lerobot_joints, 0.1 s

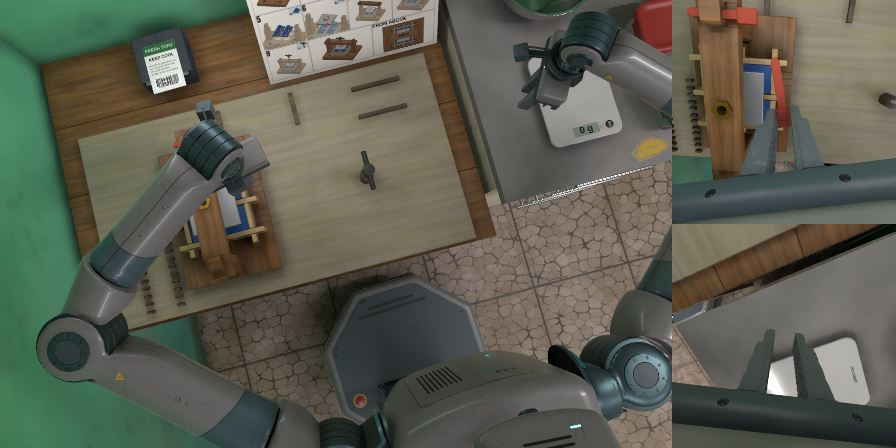R joints 86 54 -76 103 -90 101 -8, 593 -339 165, 0 0 -100, 84 -54 0, 24. L joints 101 49 -87 106 99 -98 68, 581 275 232, 2 1 -100, 16 -99 0, 17. Torso joints 719. Base. Camera 358 157 1199, 9 -3 -100, -29 -96 0
{"right_j1.pos": 85.9, "right_j2.pos": 53.9, "right_j3.pos": -75.9, "right_j4.pos": 103.4, "right_j5.pos": -90.1, "right_j6.pos": 101.0, "right_j7.pos": -8.4, "right_grip.pos": 19, "left_j1.pos": 101.2, "left_j2.pos": 48.9, "left_j3.pos": -87.0, "left_j4.pos": 106.4, "left_j5.pos": 99.1, "left_j6.pos": -98.4, "left_j7.pos": 67.7, "left_grip.pos": 13, "t1.pos": 718.7, "forward.pos": 0.0, "left.pos": 0.0, "turn_left.pos": 0.0}

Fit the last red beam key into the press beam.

{"right_j1.pos": 85.9, "right_j2.pos": 53.9, "right_j3.pos": -75.9, "right_j4.pos": 103.5, "right_j5.pos": -90.1, "right_j6.pos": 101.0, "right_j7.pos": -8.4, "right_grip.pos": 19, "left_j1.pos": 102.7, "left_j2.pos": 52.6, "left_j3.pos": -87.8, "left_j4.pos": 114.8, "left_j5.pos": 101.9, "left_j6.pos": -97.5, "left_j7.pos": 98.4, "left_grip.pos": 0, "t1.pos": 718.6, "forward.pos": 0.0, "left.pos": 0.0, "turn_left.pos": 0.0}
